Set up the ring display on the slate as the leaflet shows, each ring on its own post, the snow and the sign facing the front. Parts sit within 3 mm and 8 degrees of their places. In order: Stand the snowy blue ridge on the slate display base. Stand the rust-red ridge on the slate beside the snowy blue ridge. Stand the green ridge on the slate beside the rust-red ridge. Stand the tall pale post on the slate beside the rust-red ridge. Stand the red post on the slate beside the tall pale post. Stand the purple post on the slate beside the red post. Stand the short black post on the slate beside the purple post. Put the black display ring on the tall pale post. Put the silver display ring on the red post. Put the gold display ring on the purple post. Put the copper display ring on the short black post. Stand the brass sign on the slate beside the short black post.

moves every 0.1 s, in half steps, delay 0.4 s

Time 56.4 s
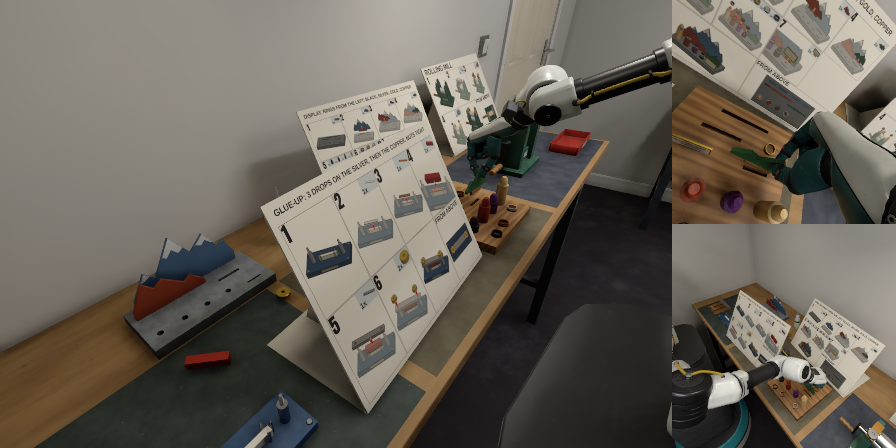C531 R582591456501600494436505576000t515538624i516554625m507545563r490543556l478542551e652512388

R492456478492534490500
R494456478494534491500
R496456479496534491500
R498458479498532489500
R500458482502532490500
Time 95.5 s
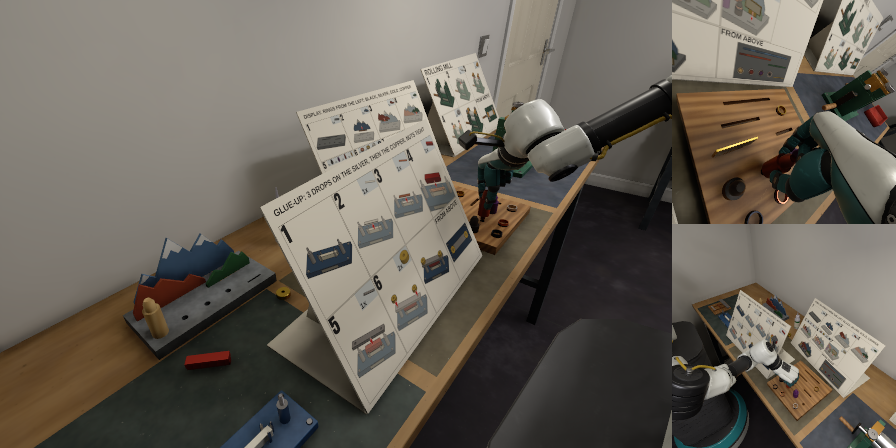C531 R579598433500600500503500600010t515530624i515564625m506544566r491541558l479539553e648516381

Rm500501499r500502499l500501499
hold
hold
R489478506504496501500
R478458516507492504500
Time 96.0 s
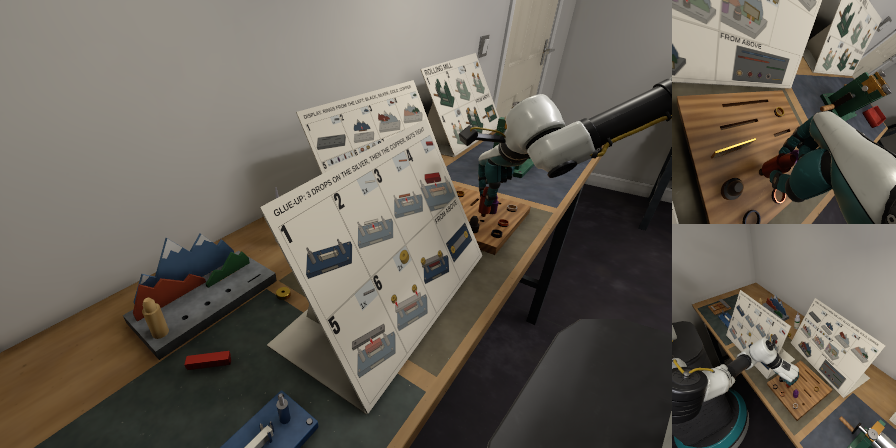C531 R579597433500600500503500600010t515530624i515564625m506545562r490543556l478541551e649517381

R460440529513486505500
R446430536519480508500
R433424538521476508500
R428426532520476510500
R425426526518476510500
R423426519516474509500
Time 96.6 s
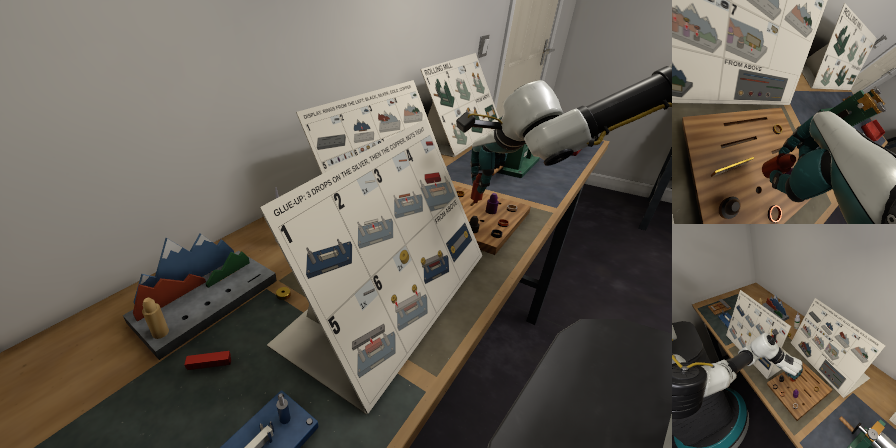C531 R574588438497600507495493600010t515530624i515564625m506545562r490543556l478542551e648514381

R422426511513474509500
R422428505511476508500
R429434500509478508500
R440444496507482507500
R456456493505488507500
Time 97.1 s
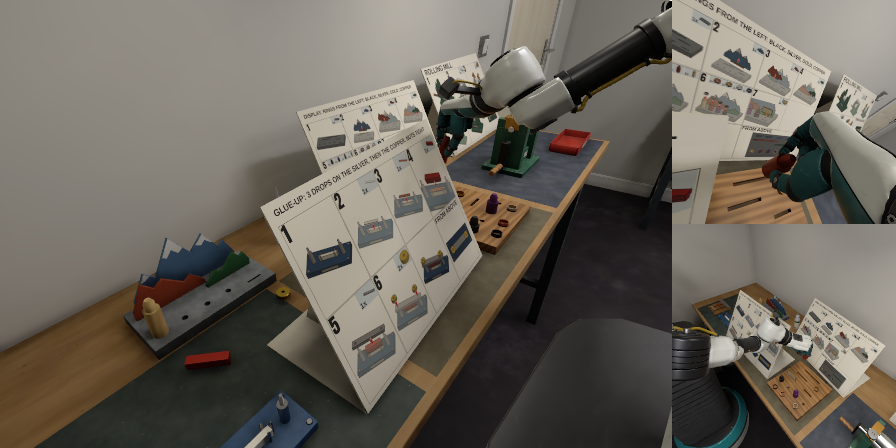C531 R555570446487597521475477594010t515530624i515564625m506545562r490543556l478542551e637496383

R471466494503492505500
R487482495
hold
R498496498
hold
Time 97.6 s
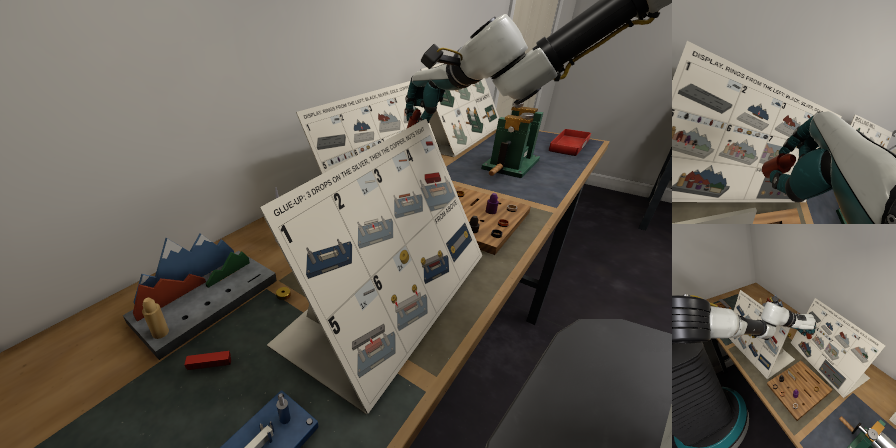C531 R538556447478595523462469587010t515530624i515564625m506545562r490543556l478542551e624482382

hold
R501496496
hold
B500500506
B501500516
B502500527
B503500538
B503501548
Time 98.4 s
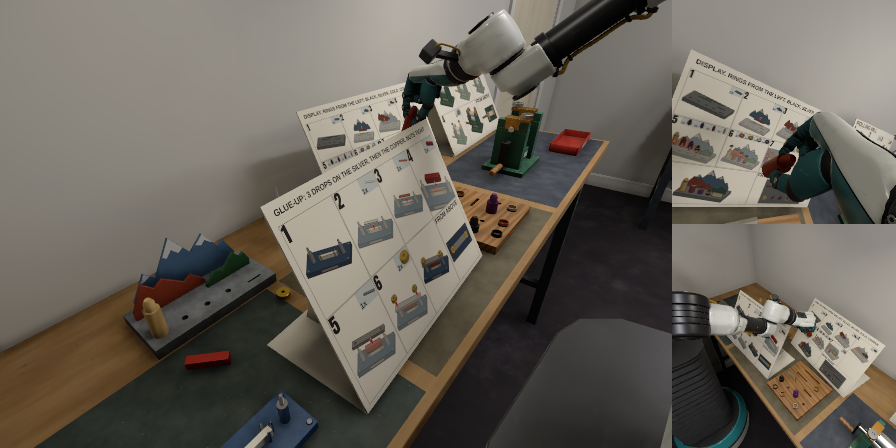C531 R538555447477595523461469587010t515530624i515564625m506545562r490543556l478542551e624481381

B504501558
B504501565
B505500570
B505500575
B505501576
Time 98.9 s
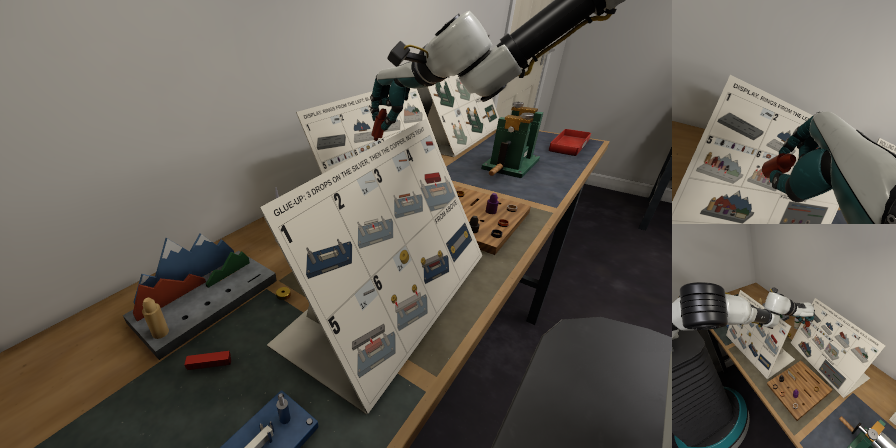C531 R517555442474594521452469582010t515530624i515564625m506545562r490543556l478542551e611481387

B505501577
B505501577
B505501573
B505501569
B504501561
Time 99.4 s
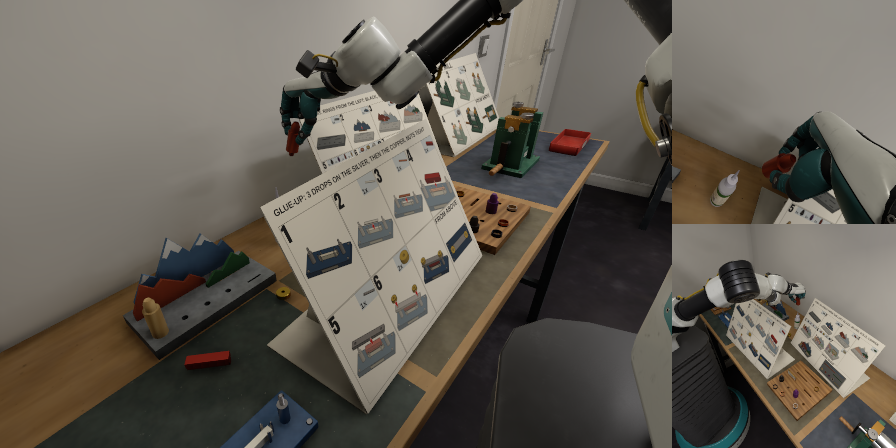C531 R469555420470595512429469564010t515530624i515564625m506545562r490543556l478542551e570481395

B503500555
B503500546
Rt502511498 B502500536
B502500524
B501500513
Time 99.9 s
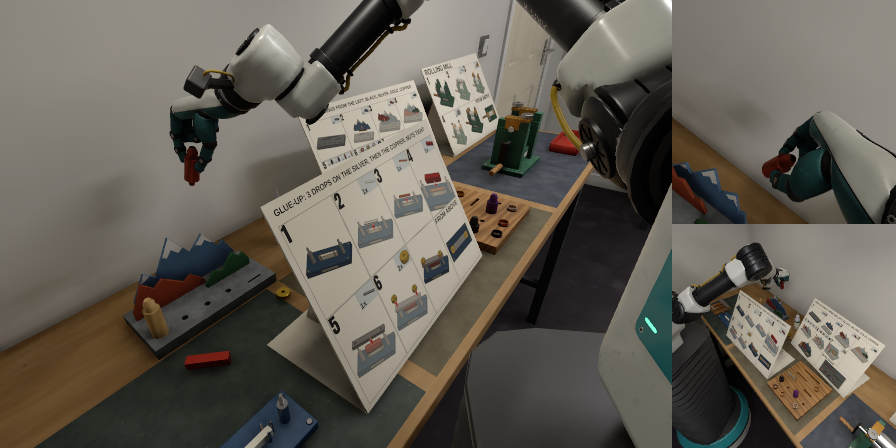C531 R433555389468595504415469543010t515530624i515564625m506545562r490543556l478542551e539481393

hold
hold
hold
hold
hold
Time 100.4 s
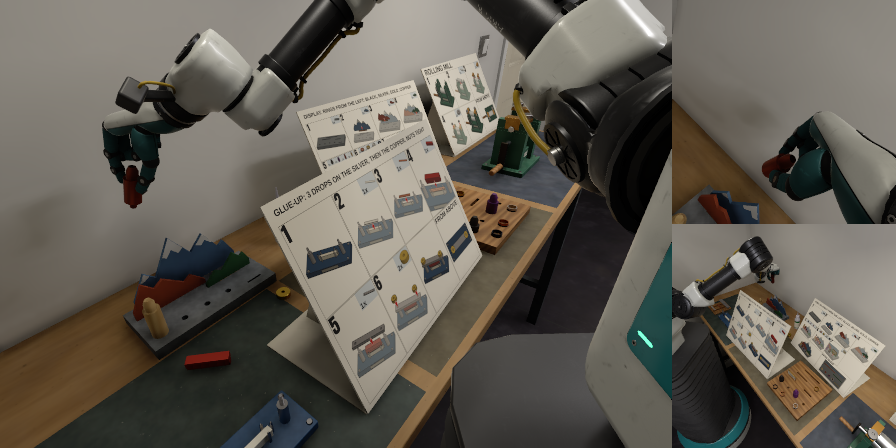C531 R422555375467595501411469534010t515530625i515564625m506545562r490543556l478542551e529481390

R501516486501496496500
R501540476502492492500
R506566471502490488500
R514582470503488486500
R525594468501486484500
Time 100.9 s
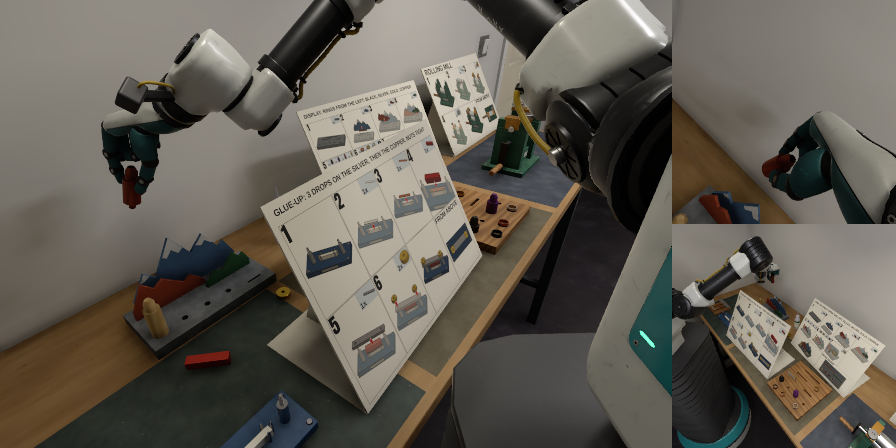C531 R422555375467594501411469535010t515530625i515564625m506545562r490543556l478542551e529481390

R532594472502486482500
R537588471504484482500
R537582467504484482500
R533570468505484485500
R524556472504486489500
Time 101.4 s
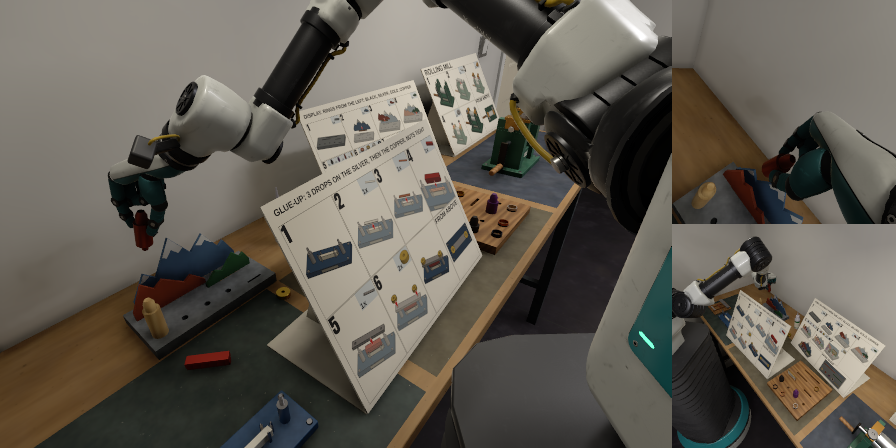C531 R426576368479598499405480524010t516530625i515564625m506545562r490543556l478542551e519486387

R514540482
R506528493500496498500
R502514498
hold
hold
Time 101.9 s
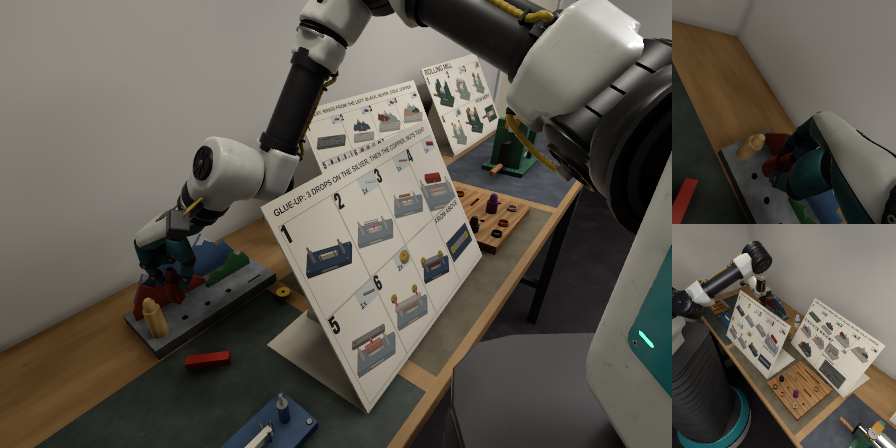C531 R433594362492600501401491512010t516530625i515564625m506545562r490543556l478542551e512490384

hold
hold
Rt500511497
R503496496
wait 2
R502494498
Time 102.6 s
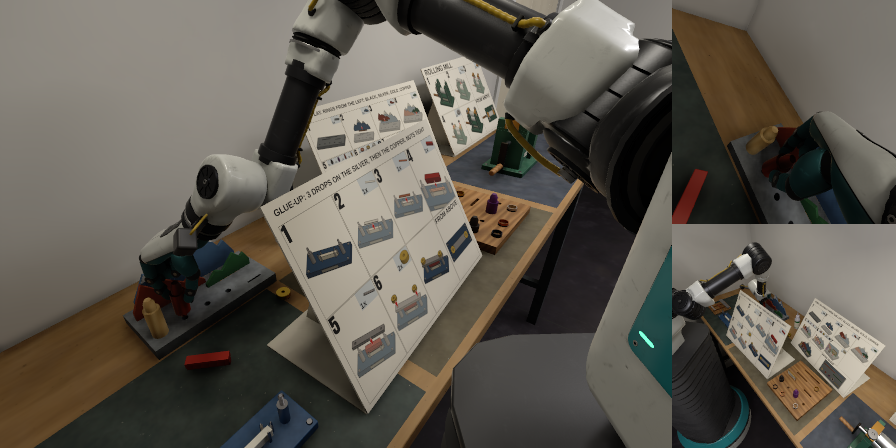C531 R434598361492600501401492510010t516530625i515564625m506545562r490543556l478542551e510492383

hold
hold
R500498498
R500502498502500498500
R498504498503500496500
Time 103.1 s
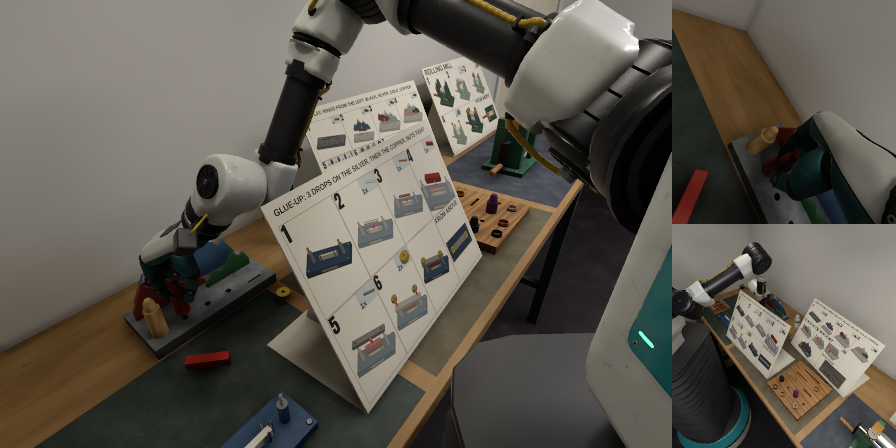C531 R434598361492600501401492510010t515530625i515564625m506545562r490543556l478542551e510492383

R500504498
R502502498
hold
R502500498
R502500498
R502502498
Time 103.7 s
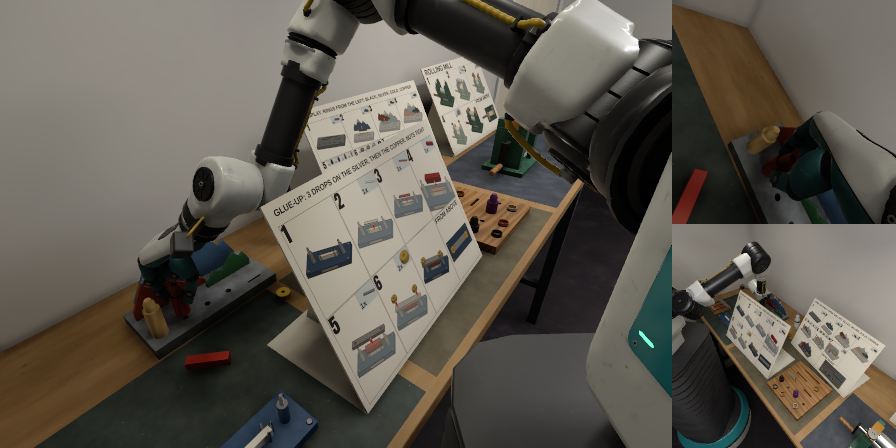C531 R433599361494600502401494510010t515530625i515564625m506545562r490543556l478542551e508492382

R502502498
R502506498
R500506498
R503504496
hold
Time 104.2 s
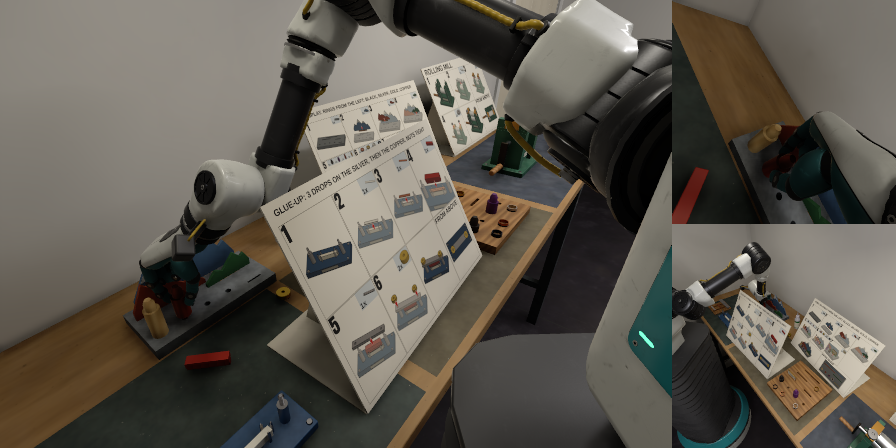C531 R433600361494600502401494510010t515530625i515565625m506545562r490543556l478542551e508493382

hold
R502496498
hold
Rt501508497i501493498
Rt500503499i500498499
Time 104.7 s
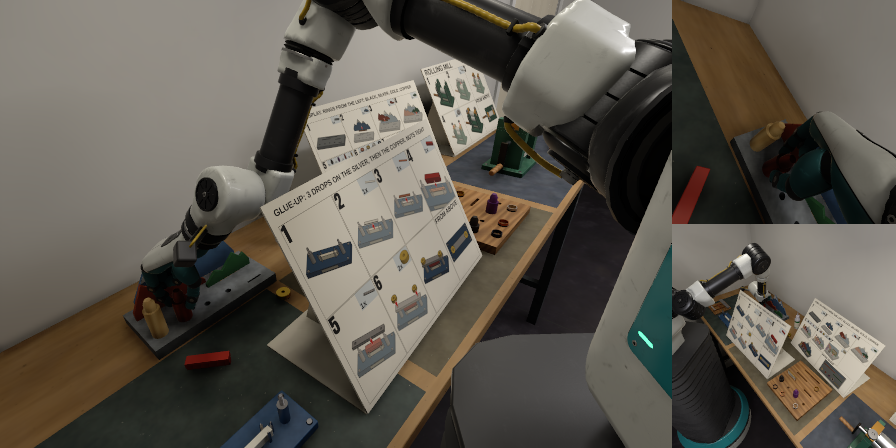C531 R433602361494600502401494510010t515530625i515565625m506545562r490543556l478542551e507494381

Rt500499500i500501500
Rt500497500i500503500
Rt500495500i500504500
Rt500494500i500505500m500499505r500498504l500500503
Rt500496500i500502500m500498507r500499503l500499503
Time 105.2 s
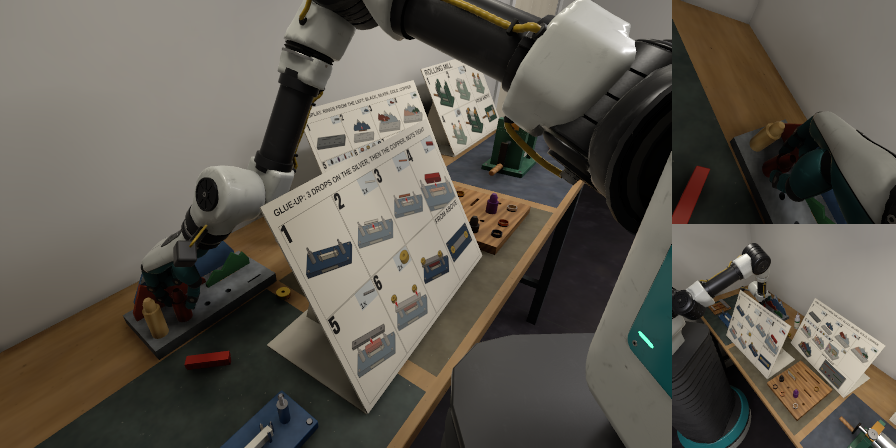C531 R433602361494600502401494510011t515530624i515566625m506545562r490543556l478542551e507494382

Rm500498508r500498507l501498506
Ri500499500m500500506r500499504
R502492498t500501500m500500502r500500504l500500503
R502484498m500500502r500500502l500500502
R502472498m500500502r500500502
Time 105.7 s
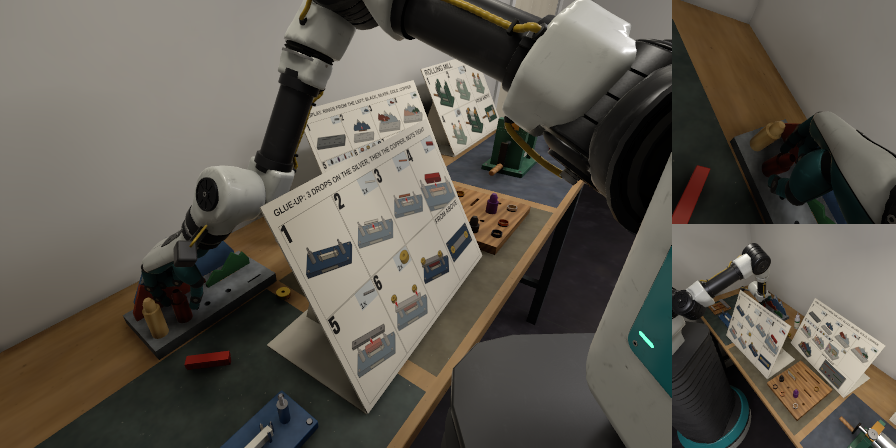C531 R434602361494600502401494510019t515523624i515571625m506543568r490542559l478541554e507494382

R502464498
R503458496m500501502r500500502l500500501
R503460496r500499501
R500472498r500499501
hold
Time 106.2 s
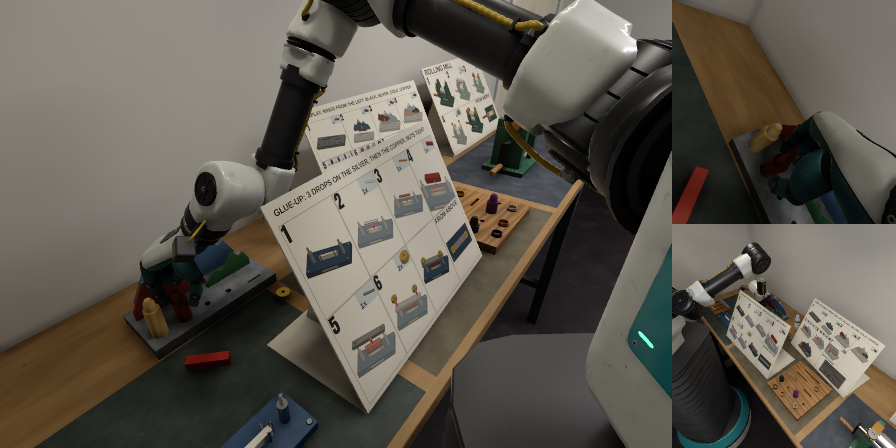C531 R434600361494600502401494510017t515524624i515570625m506543572r490541564l478540558e508493382

hold
hold
hold
R498474502499504504500
R492450509496508507500t500496500i500503500
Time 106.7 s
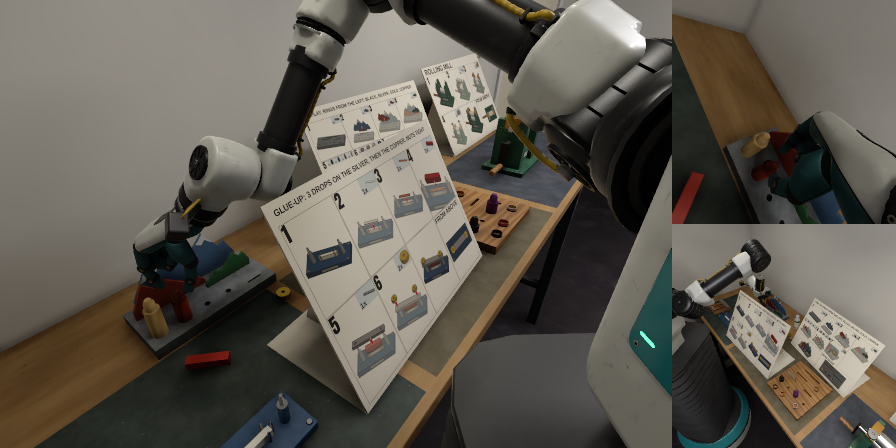C531 R433593361494600502401494510018t515524624i515570625m507544574r490540566l478540559e512489383

R485424524493516513500
R481410535491524514500
R479404543489530514500
R483412542487530512500
R490424539488528510500
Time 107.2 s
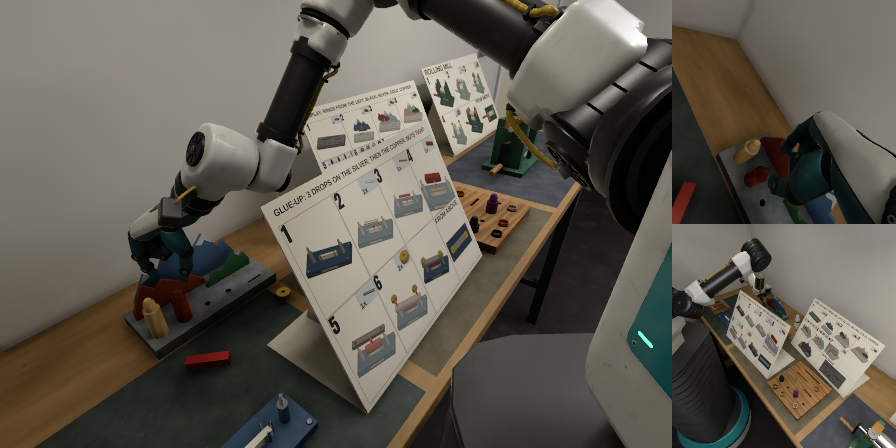C531 R432587363491600501401491514020t515522624i515572625m507544574r490540566l478540559e515488384

R498436532489524506500
R502452523489518504500
R503466515493512503500
R503482507498506502500
R502490500500502500500
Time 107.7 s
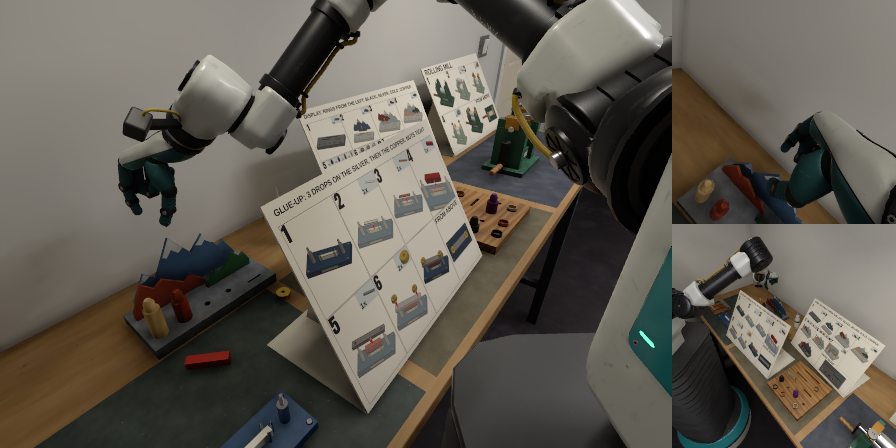C531 R427565373479598494410483539023t515520624i515573625m507544574r490540566l478540559e526483389

hold
R501496496
hold
B500500498
B499499490
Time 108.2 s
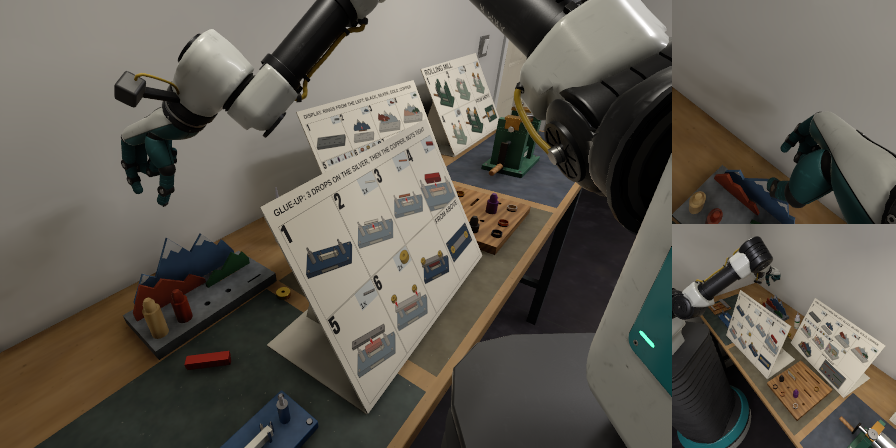C531 R427560376477597491413484547023t515520624i515573625m507544574r490540566l478540559e530481390

B498498479
B498498468
B497498458
B496497448
B495496440
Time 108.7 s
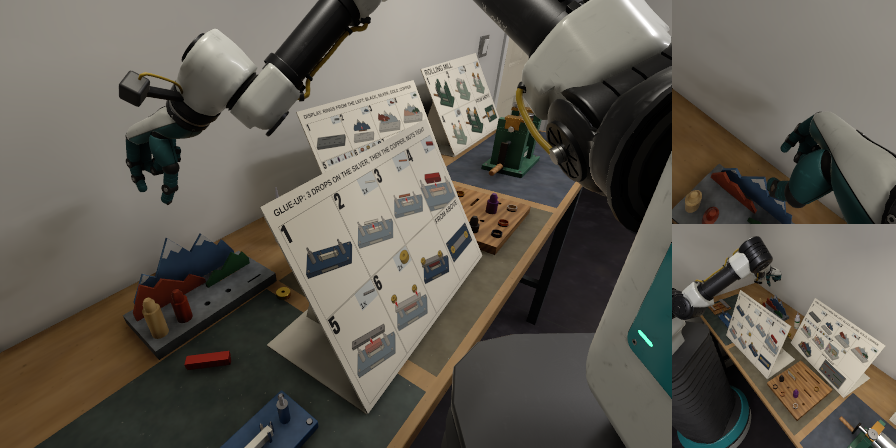C531 R429560379477597492414484549023t515520624i515573625m507544574r490540566l478540559e532481391

B495495433
B495495429
B494495424
B494495422
B494495421
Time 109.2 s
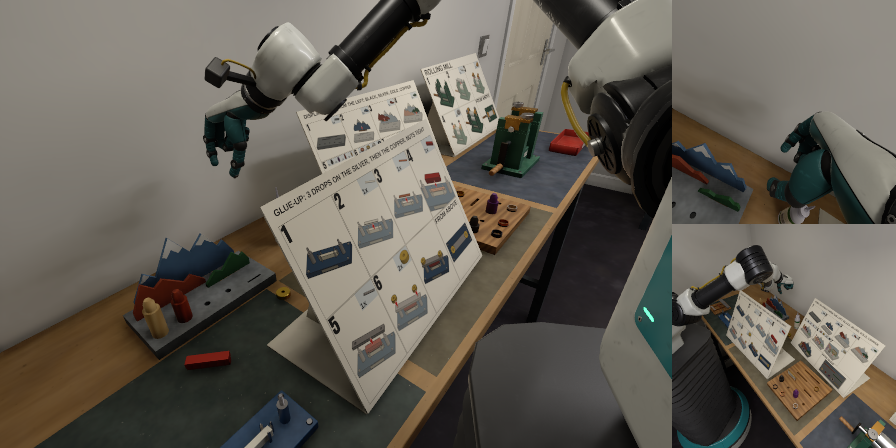C531 R452560405476597496425484564023t515520624i515573625m507544574r490540566l478540559e553481396

B494495423
B494495425
B495495430
B495496437
B496496443
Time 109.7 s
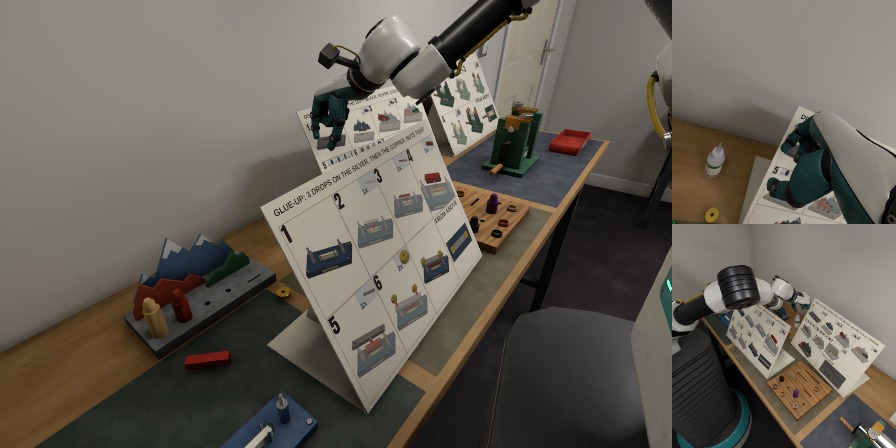C531 R497560435476597503446484583023t515520624i515573625m507544574r490540566l478540559e590481398

B497497452
B497498462
B498498472
B499498483
hold
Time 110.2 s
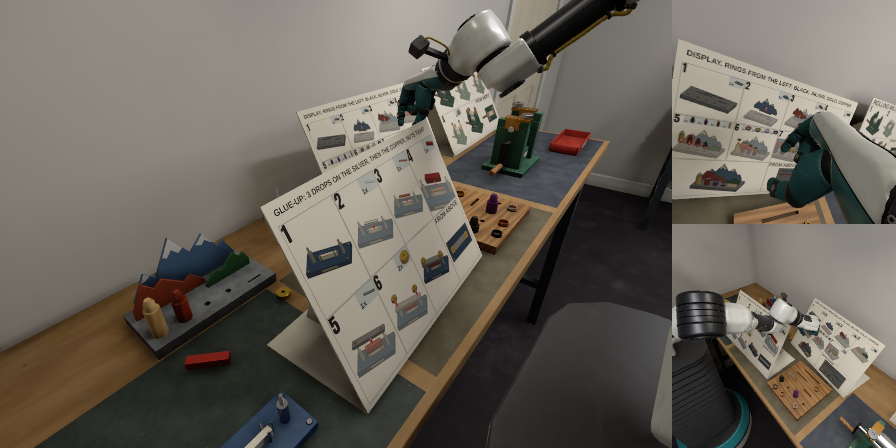C531 R539560449477597509468484593023t515520624i515573625m507544574r490540566l478540559e622481390

hold
hold
hold
hold
hold
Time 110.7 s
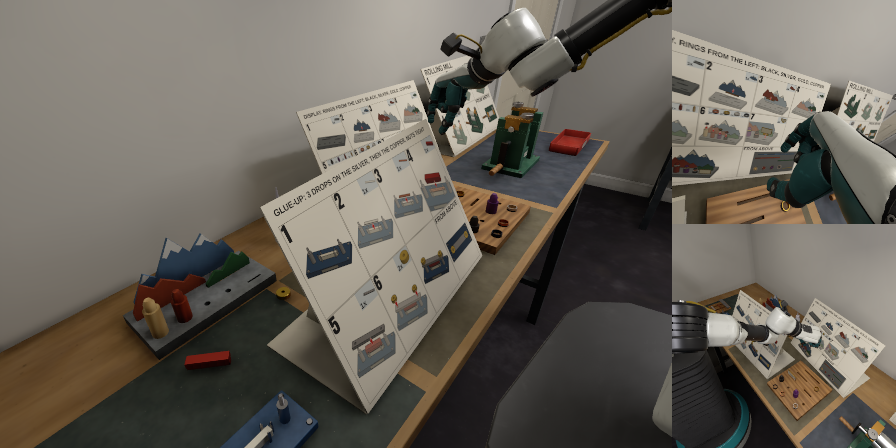C531 R552560451478597510475484596023t515520624i515573625m507544574r490540566l478540559e632481385

R516512499498504498500
R535532501497510495500
R555552499497514493500
R570564496496516491500
R578572489494518489500
R577572485493520486500
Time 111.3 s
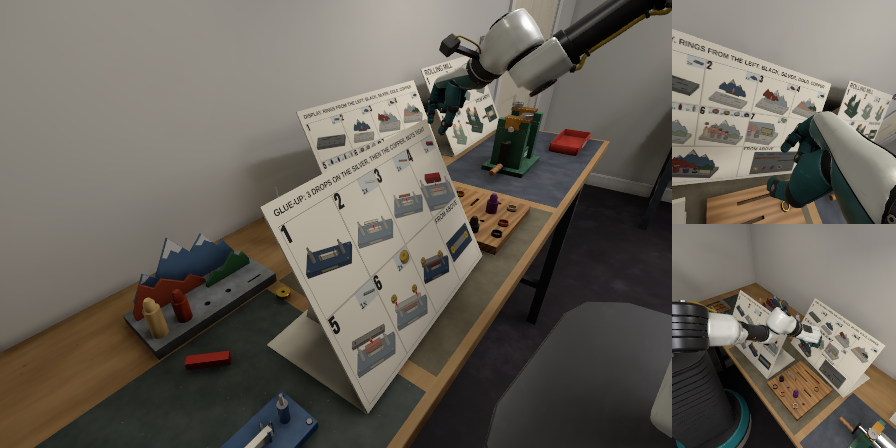C531 R553561451479597510476485596023t515520624i515573625m507544574r490540566l478540559e633482386

R574572478491520486500
R573568474491518486500
R565562470491516486500
R555554470492514488500
R537540477494510491500
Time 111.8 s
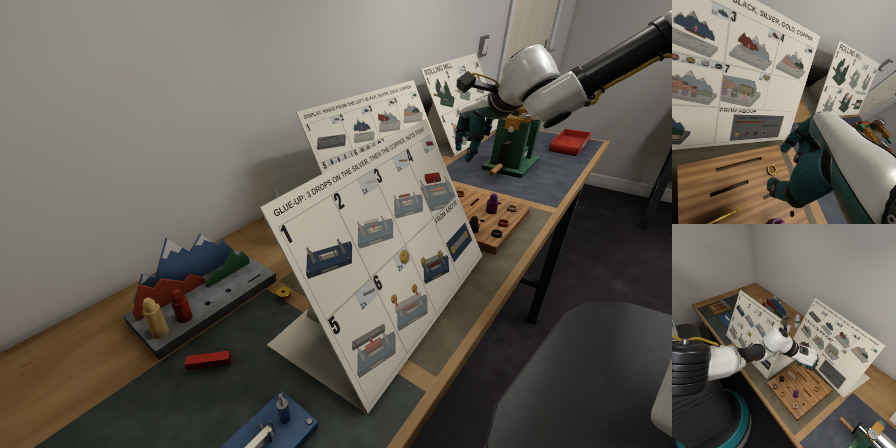C531 R573580450489599507491492599023t515520624i515573625m507544574r490540566l478540559e648501387

R522530484
R507514493496502497500
R501504496
hold
hold
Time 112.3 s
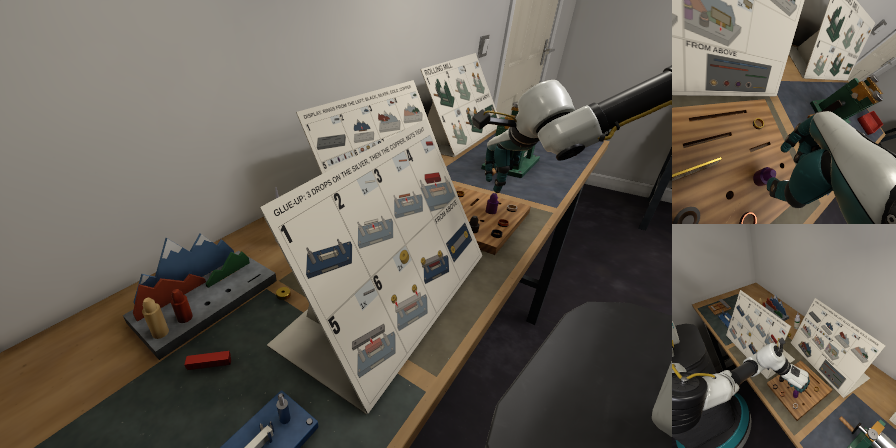C531 R587594444499600501502499600023t515520624i515573625m507544574r490540566l478540559e655513385

hold
hold
hold
R498498500
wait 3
R498512500
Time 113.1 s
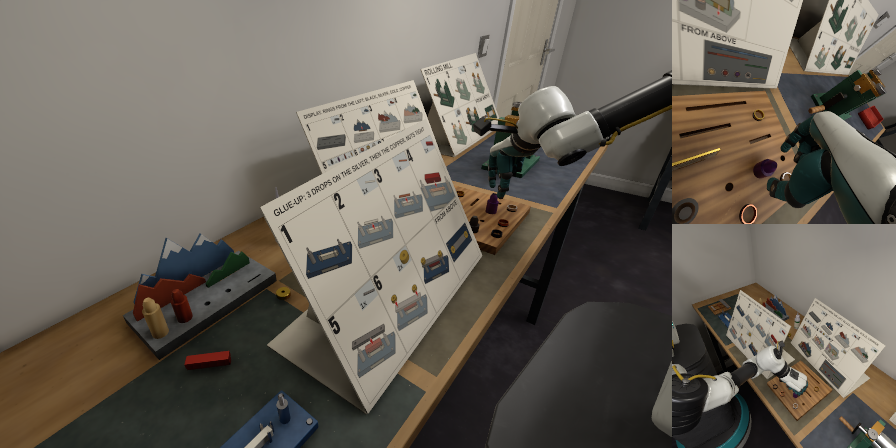C531 R588596443500600500503500600023t515520624i515573625m507544574r490540566l478540559e655514386

R498528500
R498534500
R498530500
R498524498
R498516498
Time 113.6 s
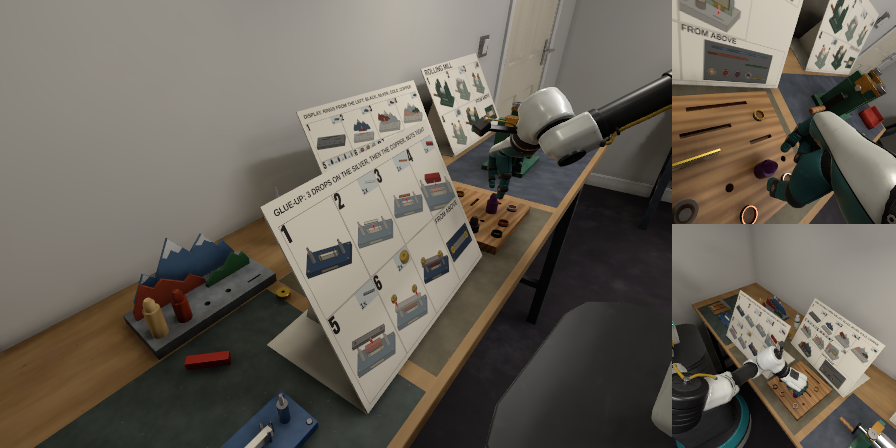C531 R588598443500600500503500600023t515520624i515573625m507544574r490540566l478540559e653512387

R498506498
R498500498
hold
Rt500506500i500495500
hold
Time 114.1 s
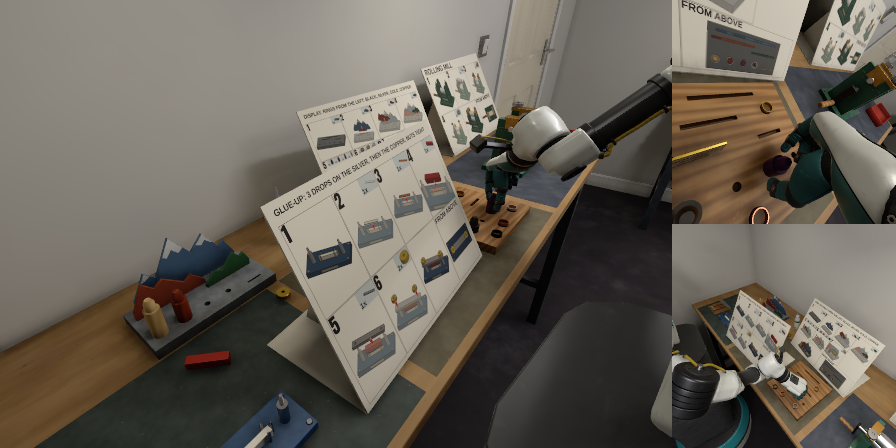C531 R588605443500600500503500600023t515520624i515573625m507544574r490540566l478540559e648510389

Rt500506500i500495500
Rt500505500i500495500
Rt500504500i500495500
Rt500504500i500495500
Rt501500500i500499500
Rt501505499i501495499m500500499
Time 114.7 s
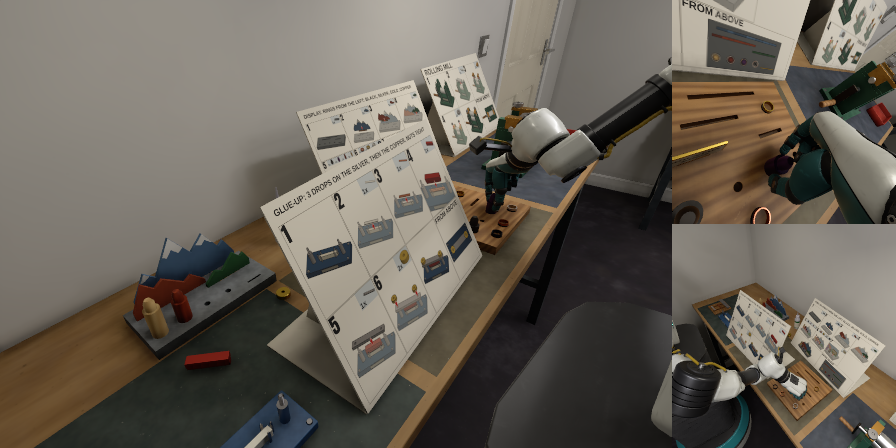C531 R588605443500600500503500600016t515526624i515569625m507544574r490540566l478540559e648510390

Rt501509497i501491497m500500497r500500497l501500498
Rt500511497i501490497
Rt500511497i501490497m500500497r500500497l501501497
R498492498m500500497r500500497
R498488498m500500497r500500497l500500498
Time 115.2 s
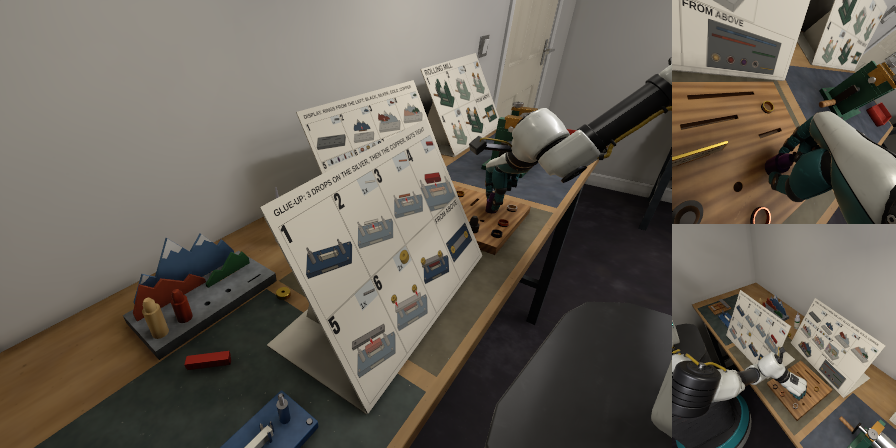C531 R588605443500600500503500600011t515528625i515565626m507544574r490540566l478540559e648510390

R500482498m500500497r500500497l500500498
R500480498
R498480498m500500497r500501497l500501498
R498482498
R498486498t502511498m500500497r500501498l500501498
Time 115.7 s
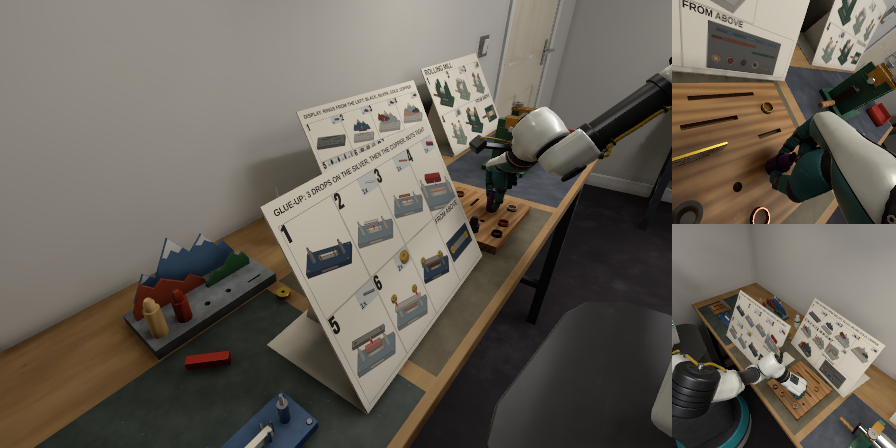C531 R588604443500600500503500600010t514529624i515564625m507544569r490540561l479540555e649510389

R498488500
Rm500501498r499501498l500501498
hold
hold
R489478502504496503500t501511497m500500499r500502499
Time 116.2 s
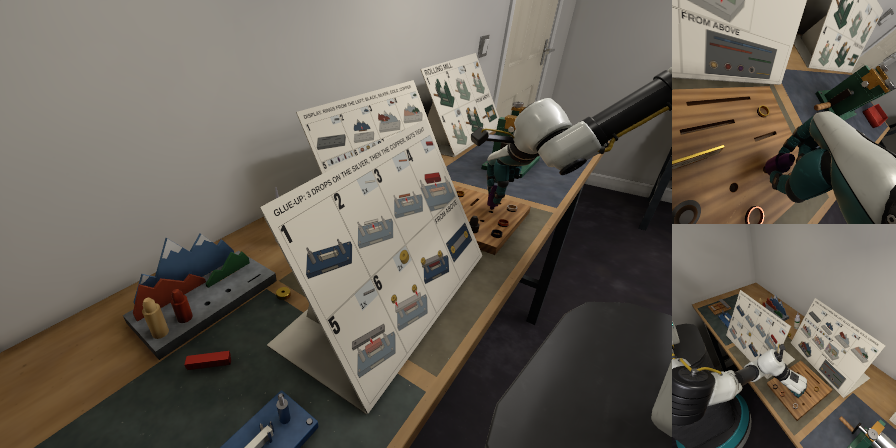C531 R588601443500600500503500600010t514529624i515564625m507544565r490541558l478541553e651511388

R476460507505494505500
R458442514508490510500
R445432520509486514500
R437426520511482518500
R435424518511482518500
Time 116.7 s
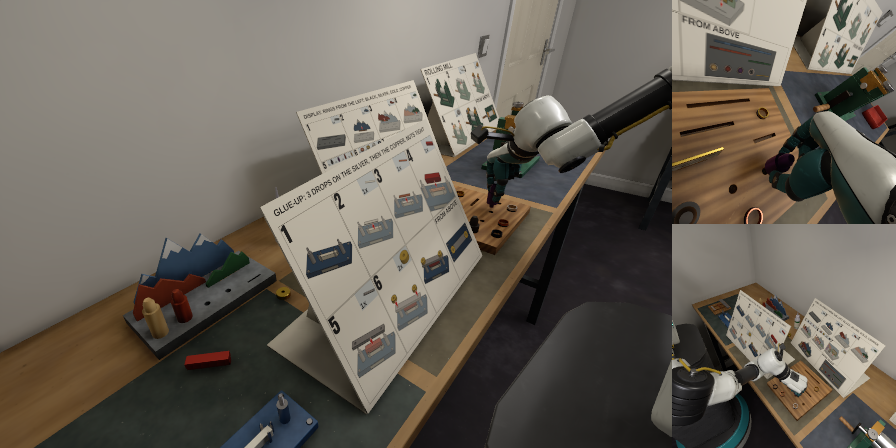C531 R587599444499600500502500600010t515529625i515564625m507545563r490542556l478542551e652511387

R434422515511482518500
R434422511511482516500
R436420505511480516500
R438422502509482516500
R445428499507484514500
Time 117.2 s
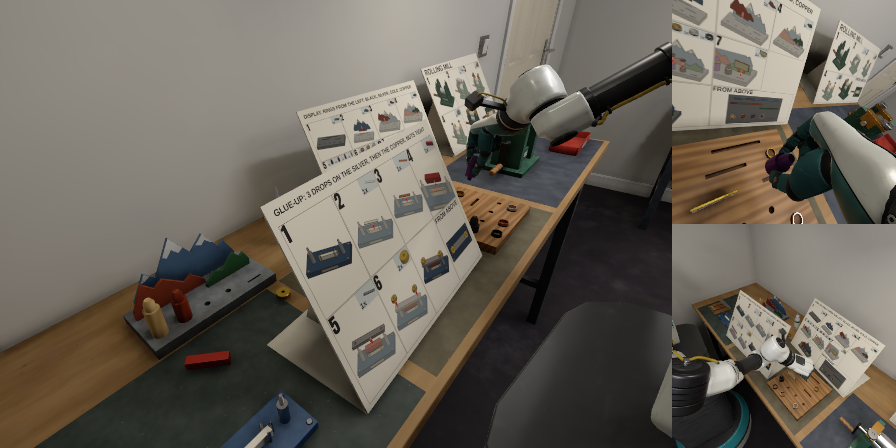C531 R573582449486599507490491599010t515529625i515564625m507545562r490543555l478542551e649503387

R454440495506488511500
R466454495504490509500
R478466496503494507500
R489480496
hold
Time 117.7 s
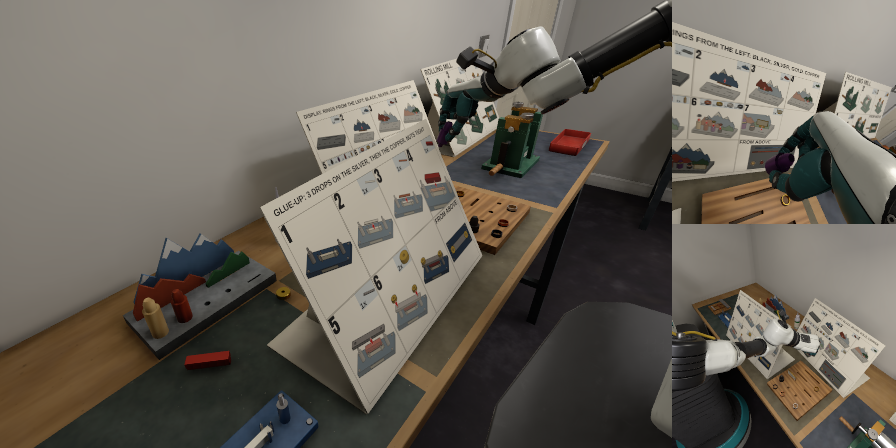C531 R556562451471595512475480595010t515529625i515564625m507545562r490543555l478542551e642490386

hold
hold
hold
hold
B500500506
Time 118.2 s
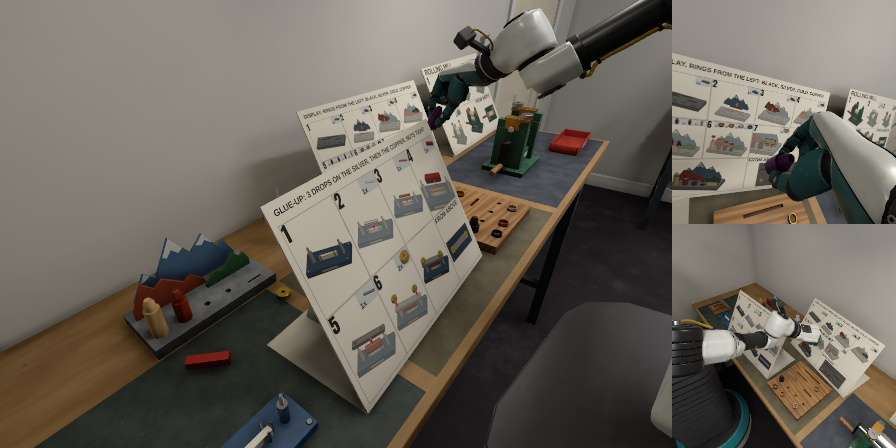C531 R551556451467593512473478594010t515529625i515564625m507545562r490543555l478542551e641487385

B501500516
B501500526
Rt500510497 B502499537
B502499548
B503499555
B503500562
B503500569
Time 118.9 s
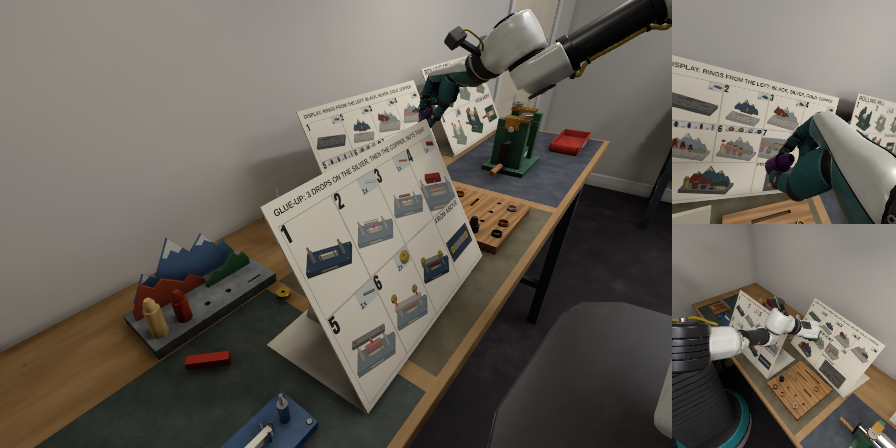C531 R544556449466593511469478592010t515529625i515564625m507545562r490543555l478542551e636488388

B503499574
B504499576
B504499578
B504499579
B503499575
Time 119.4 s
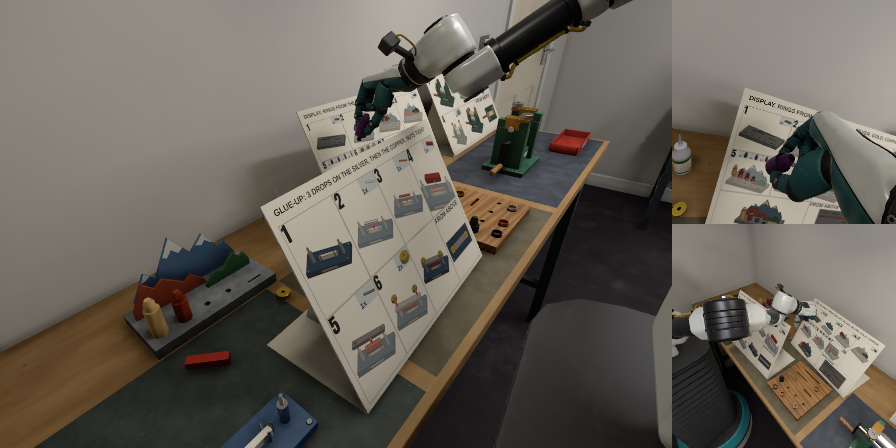C531 R508557440465593503449478583010t514529624i515564625m507545562r490543555l478542551e611487400

B503500571
R503496496 B503500565
B503499560
B502499552
B502500542
